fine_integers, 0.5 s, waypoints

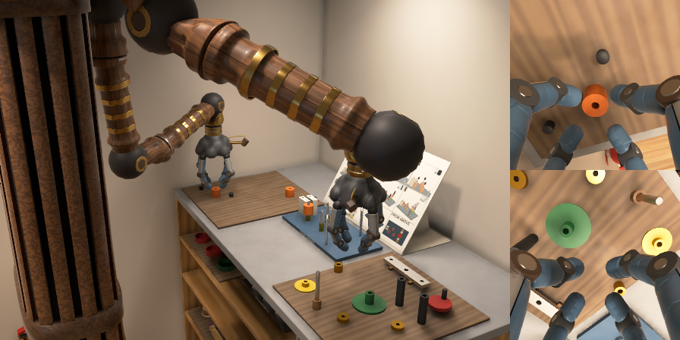R 541 -235 161, 0 0 -100, 0 100 0, 40, tips 0 -30 179, 30 0 179, 0 30 179, -30 0 179. L 474 498 65, 0 0 -100, 42 -91 0, 49, tips 0 35 179, 33 0 179, 0 -33 179, -33 0 179. Base. Camera -222 -1219 826, 41 83 -36, 89 -45 -1
54052,-23504,16112,-1,-31396,-5,3979,0,-2968,17910,2968,-12,17904,3,2971,17903,-2970,-13,17903,47359,49781,6466,30673,6773,21,4854,0,3532,17851,3293,0,17851,-11,-3282,17863,-3302,3,17866,0,0,0

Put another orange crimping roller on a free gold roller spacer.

54052,-23504,16112,-1,-31388,-5,3923,0,-2951,17904,2934,-12,17921,3,2937,17921,-2937,-12,17921,47322,49836,3869,30679,6774,37,3165,0,2805,17816,2633,0,17782,-11,-2624,17796,-2551,3,17808,13,-12,-3
